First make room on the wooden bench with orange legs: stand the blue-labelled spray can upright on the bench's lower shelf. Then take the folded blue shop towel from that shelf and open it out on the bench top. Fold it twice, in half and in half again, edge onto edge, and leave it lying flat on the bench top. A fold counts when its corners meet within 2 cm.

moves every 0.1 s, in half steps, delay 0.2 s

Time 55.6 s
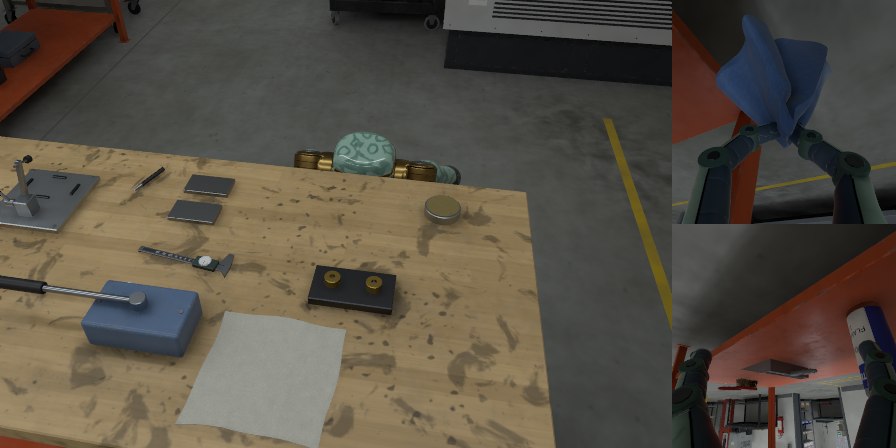C542 R424871601453580462562500422083t500450596i500549596e474802662 L587861576522596482564500577001t500506595i500494594e596798640

R500482500e495482503 L500480498498500500500e502486500
R500474500498502500500e493474504 L500472500e504478501
R500464500e491468506 L500466500e504472501
R500454500e492460508 L500456500e506466500
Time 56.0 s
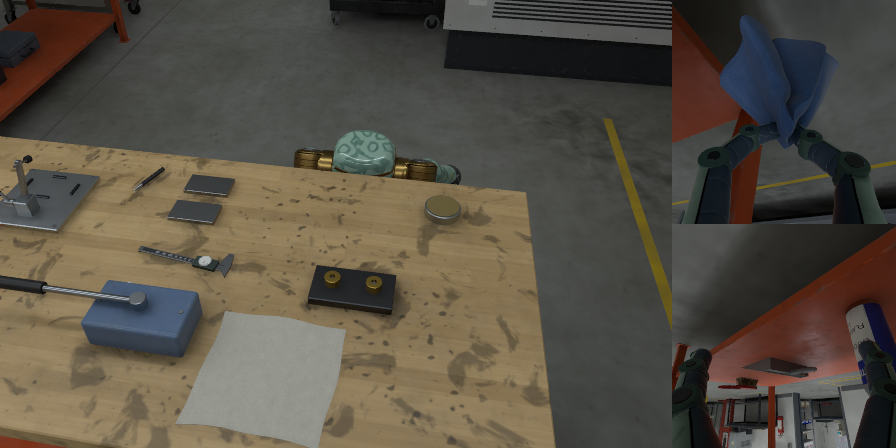C542 R424869601453580462562500422083t500450596i500549596e473800662 L587859576522596482564500577001t500506595i500494594e596797640

R500448500e490456509 L500448500e507462502
R500446500e490454511 L500444502e507460502
R500452500e492458508 L500452502e505464503
R500456500e495462505 L500458500e502466501
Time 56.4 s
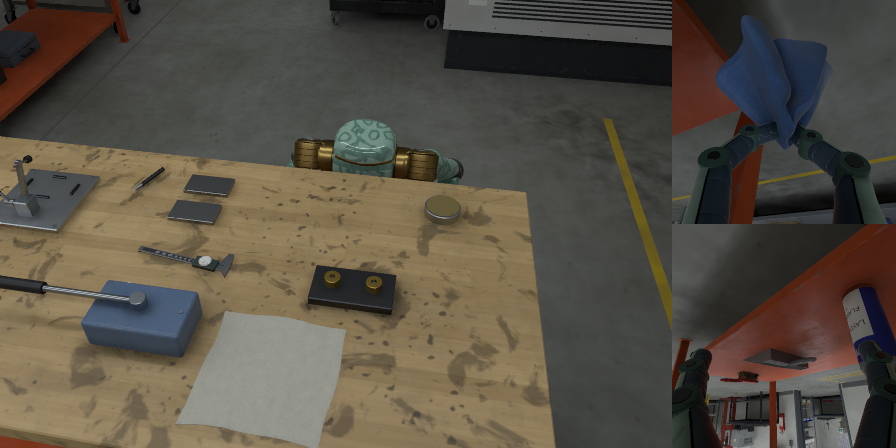C542 R424859601453580462562499421083t500450596i500549596e471792664 L587849576522596482564500577001t500506595i500494594e597790641

R500454500e495460505 L500456500e502464501
R500454502e495458505 L500454500e504462501
R500456502e495458505 L500454502e504462501
R500456500e495460505 L500454502e502462501
